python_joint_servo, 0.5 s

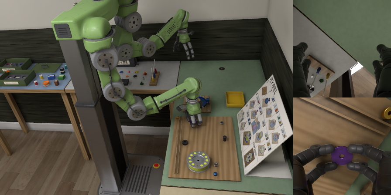R joints -28 3 15 87 131 133 43, 431 -7 5, 0 0 -100, -45 89 0, 21, tips 19 -19 130, 18 17 130, -18 16 130, -18 -17 130. L joints 49 -27 91 52 116 153 -159, 333 485 179, 0 0 -100, 70 -71 0, 126, tips 18 74 147, 18 -74 147, -18 -74 147, -18 74 147. Torso joints 743. Base. Camera 538 -1178 1041, -24 78 -58, 97 21 -12
right.servo_j([-0.497, 0.048, 0.262, 1.527, 2.287, 2.319, 0.746])
right.gripper.move(0.021)
right.move_thumb(0.019, -0.019, 0.130)
right.move_index(0.018, 0.017, 0.130)
right.move_middle(-0.018, 0.016, 0.130)
right.move_ring(-0.018, -0.017, 0.130)
left.servo_j([0.853, -0.477, 1.581, 0.899, 2.018, 2.674, -2.770])
left.gripper.move(0.126)
left.move_thumb(0.018, 0.074, 0.147)
left.move_index(0.018, -0.074, 0.147)
left.move_middle(-0.018, -0.074, 0.147)
left.move_ring(-0.018, 0.074, 0.147)
torso.move(0.743)
base.move(0.000, 0.000, 0.000)

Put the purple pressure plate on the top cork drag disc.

right.servo_j([-0.527, 0.063, 0.293, 1.519, 2.238, 2.389, 0.727])
right.gripper.move(0.005)
right.move_thumb(0.019, -0.017, 0.129)
right.move_index(0.018, 0.014, 0.129)
right.move_middle(-0.018, 0.012, 0.128)
right.move_ring(-0.018, -0.012, 0.128)
left.servo_j([0.853, -0.475, 1.580, 0.899, 2.019, 2.674, -2.770])
